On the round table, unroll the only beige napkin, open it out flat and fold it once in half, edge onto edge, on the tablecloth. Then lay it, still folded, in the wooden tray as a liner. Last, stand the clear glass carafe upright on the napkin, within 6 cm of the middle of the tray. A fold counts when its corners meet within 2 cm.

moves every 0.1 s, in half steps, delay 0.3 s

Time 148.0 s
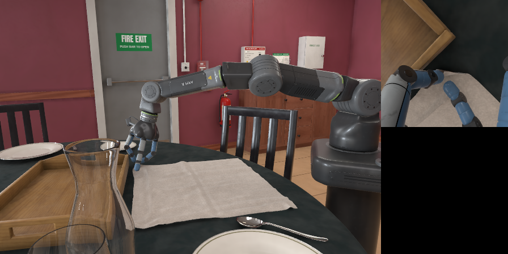C512 R455582474472596495595529515009t500486643i611500633m500511642r390500634e561508458

Ri504500496r496500496
Rr497500497
hold
hold
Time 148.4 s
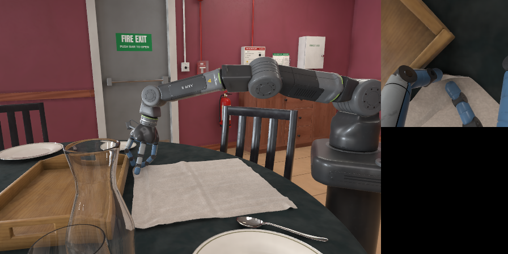C512 R455584474472596495595529515014t500484646i610500633m500514645r389500632e561510458

R498502500t500505500m500495500
R498504502i505500496m500495500
R496504501t500506500m500495500
R496504501t500505500m500495500
R492504499t500505500m500495500
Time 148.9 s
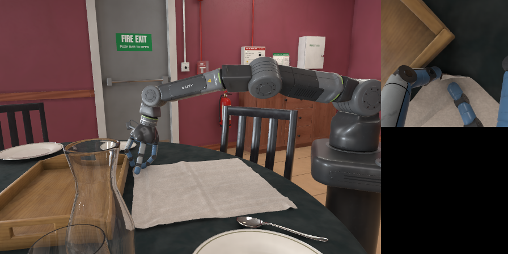C512 R455584474471596495594529515018t500483647i610500633m500517647r386500630e561510458

R492504499t500505500m500495500
R492504499t500506500m500494500
Rt500506500m500494500
Rt500506499m500493499
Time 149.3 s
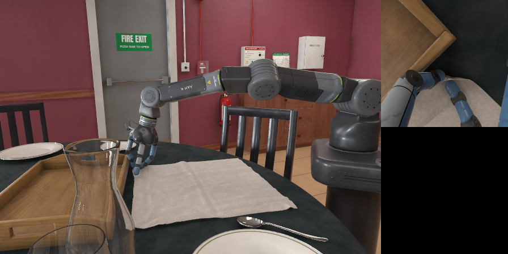C512 R454585474471596495594529515005t500490647i613500630m500511647r386500630e560512459

Rt500506499m500491501
Rt500510495m500487494
Rt500522487i498500502m500473481r504500504
Rt500532478i495500504m499460466r506500505
